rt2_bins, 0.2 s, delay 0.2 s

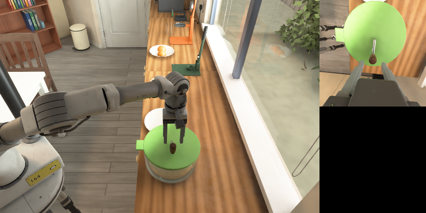R 389 490 1142, 5 -5 -100, 69 72 0, 48. Camera 731 73 1786, -53 53 -66, 71 70 0

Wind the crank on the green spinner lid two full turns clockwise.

0 128 128 112 128 128 128 103
